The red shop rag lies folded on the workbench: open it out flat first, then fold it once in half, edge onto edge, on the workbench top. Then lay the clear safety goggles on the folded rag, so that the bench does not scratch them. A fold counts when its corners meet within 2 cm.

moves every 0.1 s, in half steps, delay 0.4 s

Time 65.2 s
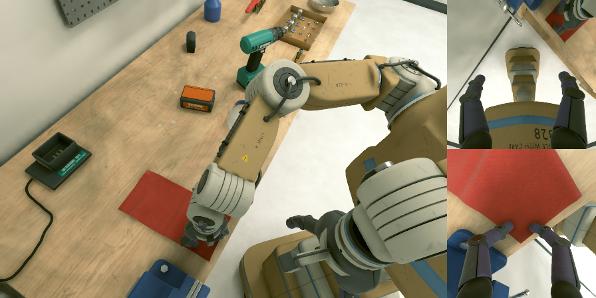C556 R505674296500600500596500527025t500478645i500520645e533585337 L545609268500600500473500596126t500575646i500426647e595538236

Rt500502501i500500501
Rt500501500i500498500
Rt500504499i500492498
Rt500507498i500488496
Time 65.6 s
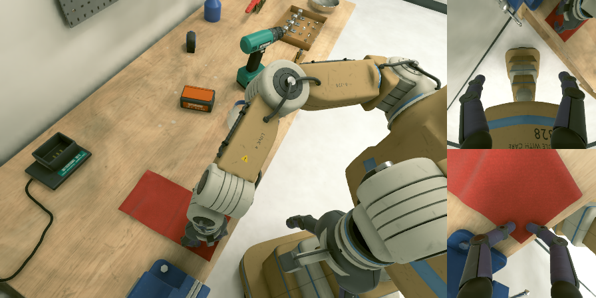C556 R505674296500600500596500527019t500481645i500517645e533585337 L545609268500600500473500596126t500575646i500426647e595538236

Rt500507498
Rt500506498i500493497
Rt500504499i500495499
Rt500497503i500508505
Rt500497502i500504503
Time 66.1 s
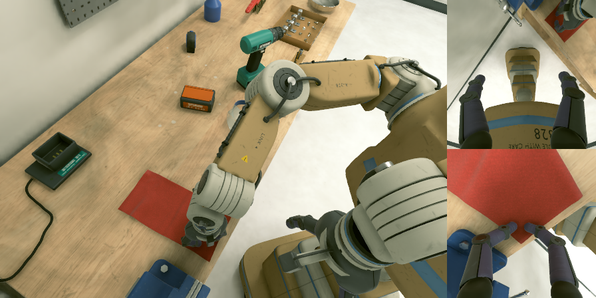C556 R504675295500600500596500527008t500486644i500510644e533585337 L545609268500600500473500596126t500575646i500426647e595538236

Rt500502500i500497500
Rt500506498i500490496
hold
hold
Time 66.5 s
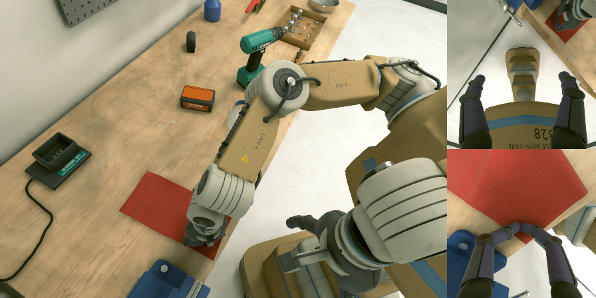C556 R505675296500600500596500527001t500490644i500508645e533585337 L545609268500600500473500596126t500575646i500426647e595538236

R504496499t500496502i500506502
R504490499t500500502i500500503
R504484499t500491502i500512502
R502482502t500479501i500522501
R504484501500498500500t500477500i500525500
